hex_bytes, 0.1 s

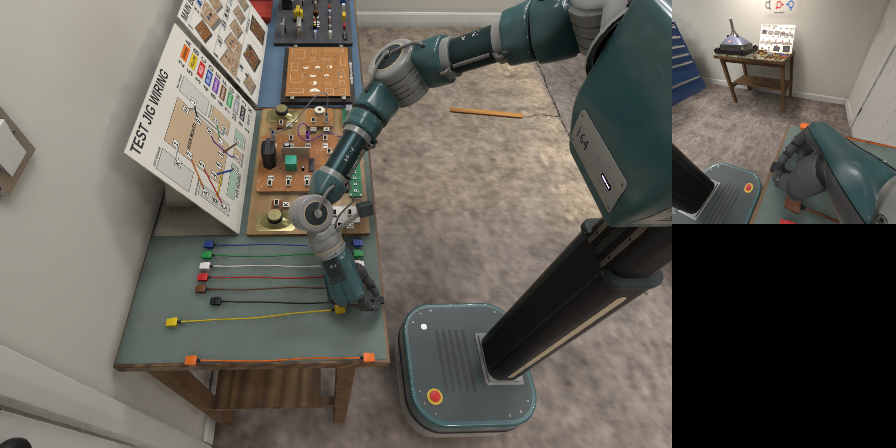R 90 747 338, 58 81 2, 3 0 -100, 3, tips 15 34 123, 16 59 124, 6 45 63, -10 42 56, -22 42 51. Base. Camera 1550, 1 82 57, 100 -1 0

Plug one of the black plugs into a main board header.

83A7FA8387F77DA7FAFFF7F47D980D7F481A80D800800800800800800800800800800800800
